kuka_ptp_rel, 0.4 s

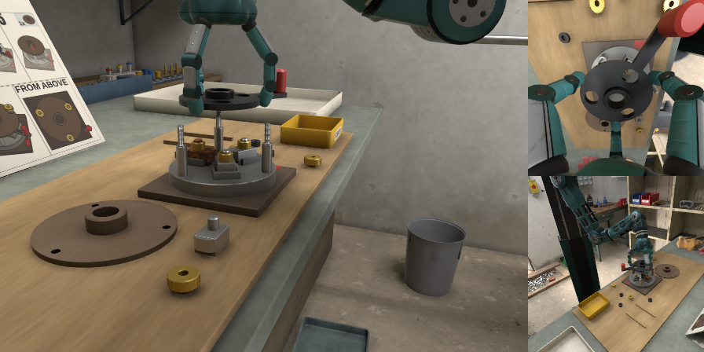R joints -42 20 102 -32 -95 -135, 441 244 137, 0 0 -100, -97 24 0, 103, tips 0 -59 153, 52 30 153, -53 31 152. Torso joints 794. Base. Camera 21 681 237, 58 -74 -34, -78 -62 2

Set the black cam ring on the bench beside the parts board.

PTP_REL {A1 9.47, A2 5.68, A3 -7.97, A4 0.20, A5 2.23, A6 1.15}
GRIP(88.6)
